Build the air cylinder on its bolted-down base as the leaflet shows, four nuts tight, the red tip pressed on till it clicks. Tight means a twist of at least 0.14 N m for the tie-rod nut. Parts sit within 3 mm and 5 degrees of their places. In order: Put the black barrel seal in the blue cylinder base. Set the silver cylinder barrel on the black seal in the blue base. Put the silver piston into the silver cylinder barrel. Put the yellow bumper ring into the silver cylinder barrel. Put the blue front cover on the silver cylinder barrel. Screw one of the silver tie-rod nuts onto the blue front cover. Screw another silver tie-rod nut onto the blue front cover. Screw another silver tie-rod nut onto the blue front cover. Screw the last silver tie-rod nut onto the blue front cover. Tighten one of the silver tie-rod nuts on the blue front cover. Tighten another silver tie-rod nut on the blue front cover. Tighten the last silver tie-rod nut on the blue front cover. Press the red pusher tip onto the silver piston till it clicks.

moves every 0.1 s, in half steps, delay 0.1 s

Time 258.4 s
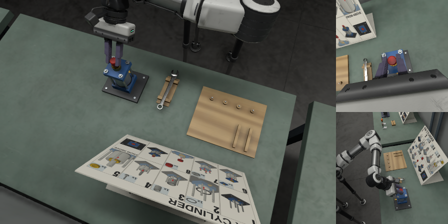C570 R449648344478579443406500535023e546604344

hold
hold
R500500500
hold
hold
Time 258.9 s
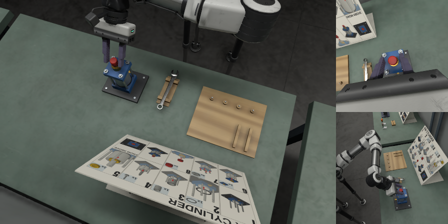C570 R449648344478579443406500535040e546604344

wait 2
R500494500
R500484500500500500518
R503468505
R503454511500500500540
R508442523
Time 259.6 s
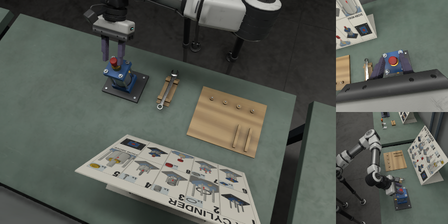C570 R449645344478579443406500535045e546602345

R513438535
R516440542
R516448542
R512464532
R509478521
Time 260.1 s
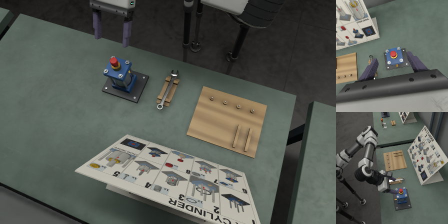C570 R453630353478579443407500536080e547594348

R504490509
hold
R500500500
hold
hold
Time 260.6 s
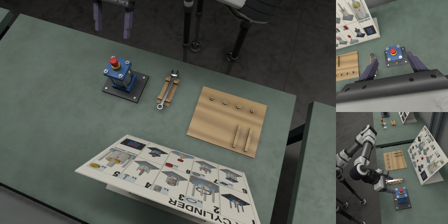C570 R454627355478579443406500535080e547592348

hold
hold
hold
hold
hold
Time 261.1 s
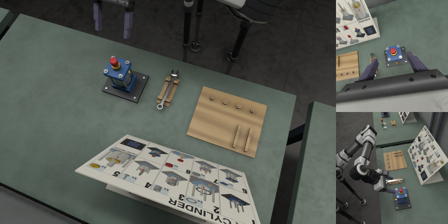C570 R454627355478579443406500535080e547592348

done
